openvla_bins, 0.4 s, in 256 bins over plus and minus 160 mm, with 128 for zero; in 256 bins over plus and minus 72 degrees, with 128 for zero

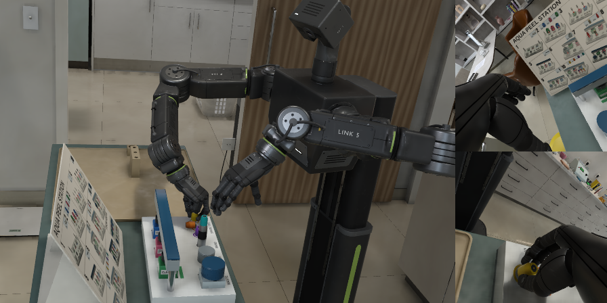R -90 175 1551, -10 91 39, 94 21 -25, 12, tips 12 27 104, 20 50 104, 5 52 105, -8 36 47, -18 35 43. L 19 107 1152, -11 91 39, 91 -7 41, 81, tips 13 10 103, 18 -89 104, 3 -90 105, -11 -90 102, -24 -88 86. Base. Camera 836, 11 -91 -39

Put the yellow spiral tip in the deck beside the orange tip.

127 131 130 128 128 128 30 129 122 130 129 130 130 128 131 129 128 128 128 128 128 128 128 128 128 128 128 128 255 128 128 128 128 128 128 128 128 128 128 128 128 128 128 128 128 128 128
